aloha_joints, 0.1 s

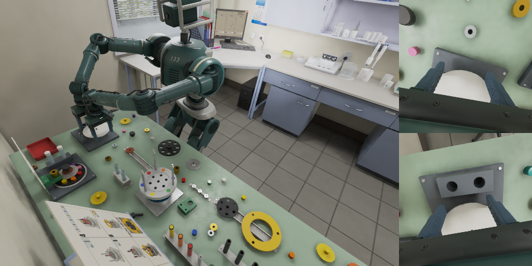R joints 99 26 -122 81 -78 64 126, 528 -157 60, 2 -2 -100, -97 -25 -2, 76. L joints 85 1 -100 67 89 -80 -9, 495 -37 57, 0 3 -100, 96 26 0, 77. Torso joints 385. Base. Camera 630 855 739, -51 -58 -63, -78 62 7
[1.477, 0.025, -1.754, 1.167, 1.549, -1.393, -0.150, 0.70, 1.733, 0.449, -2.133, 1.421, -1.365, 1.117, 2.206, 0.69, 0.385, 0.000, 0.000, 0.000]

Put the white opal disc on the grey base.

[1.478, 0.022, -1.749, 1.175, 1.537, -1.366, -0.141, 0.67, 1.723, 0.440, -2.120, 1.418, -1.340, 1.120, 2.189, 0.67, 0.384, 0.000, 0.000, 0.000]
